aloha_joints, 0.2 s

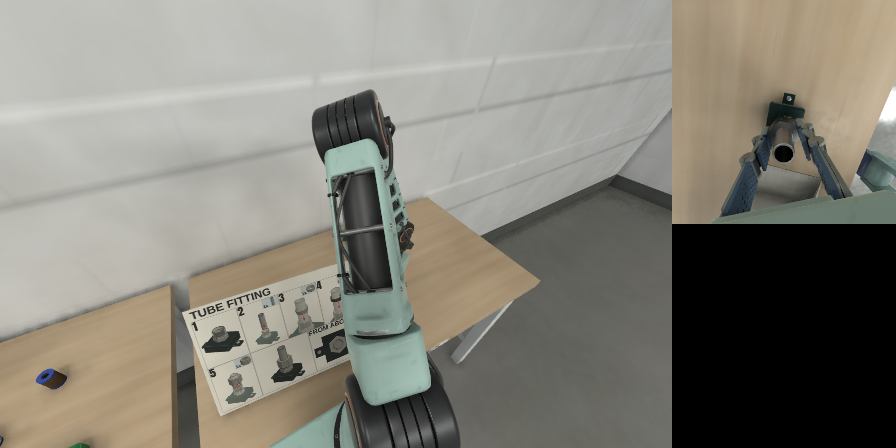R joints 13 45 -30 120 49 28 -17, 355 -259 78, 1 -1 -100, -89 -46 0, 41. Torso joints 444. Base. Camera -4 97 789, 67 -34 -66, -45 -89 0
[0.224, 0.778, -0.526, 2.088, 0.848, 0.487, -0.302, 0.29, 0.444, 0.000, 0.000, 0.000]

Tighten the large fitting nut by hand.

[0.214, 0.776, -0.532, 2.093, 0.849, 0.492, -0.284, 0.27, 0.444, 0.000, 0.000, 0.000]
